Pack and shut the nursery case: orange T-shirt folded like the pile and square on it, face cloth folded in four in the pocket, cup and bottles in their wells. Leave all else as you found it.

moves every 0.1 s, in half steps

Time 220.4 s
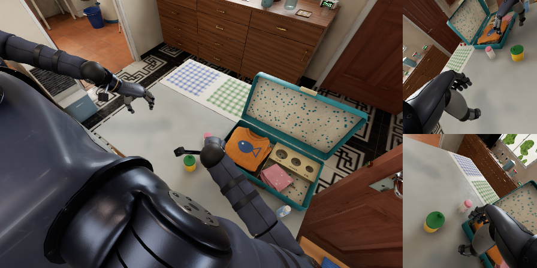C555 R503659335500600501511499599069t515505624i521589625m504589625r487590622l473588609e545614242 L433640381500600501406500467061t515491625i521415625m504414626r488415622l473412609e337558371

R442508513
R449510508
R453512505e474520522
R459514504
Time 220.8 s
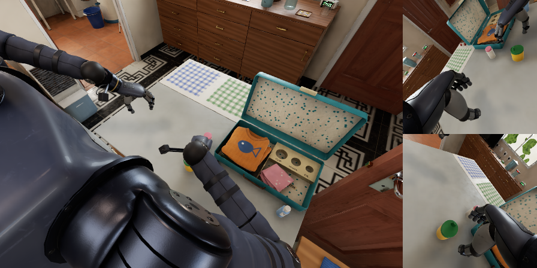C555 R491661337500600500511500599070t515504624i521590625m504590625r487590622l473588609e537620248 L433640381500600501406500467061t515491625i521415625m504414626r488415622l473412609e337558371

R463516504
R467520502
R469520501
R482514499
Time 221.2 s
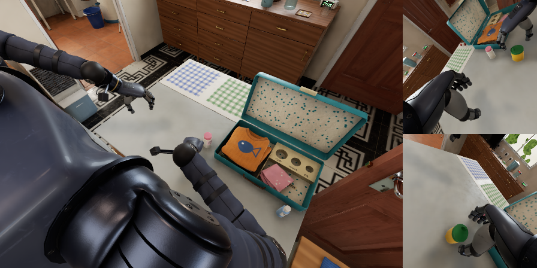C555 R484665338500600500511500599070t515504624i521590625m504590625r487590622l473588609e532624250 L433640381500600500406500467061t515491625i521415625m504414626r488415622l473412609e337558371

R494504499
hold
hold
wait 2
R501498498
